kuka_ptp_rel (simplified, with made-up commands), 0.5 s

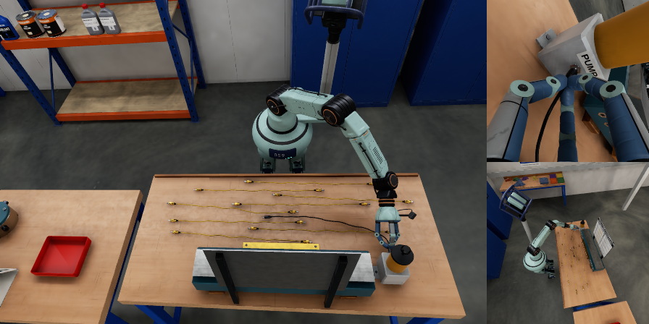R joints -42 52 79 72 -42 10, 640 403 66, 88 -1 -47, 23 -87 44, 1, tips 0 -9 145, 6 4 144, -9 4 145. Torso joints 280. Base. Camera 1204 -18 1310, -62 -11 -78, -6 99 -10

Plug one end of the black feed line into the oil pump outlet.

PTP_REL {A1 0.38, A2 0.35, A3 -0.93, A4 0.32, A5 0.47, A6 -0.74}
GRIP(0.0)
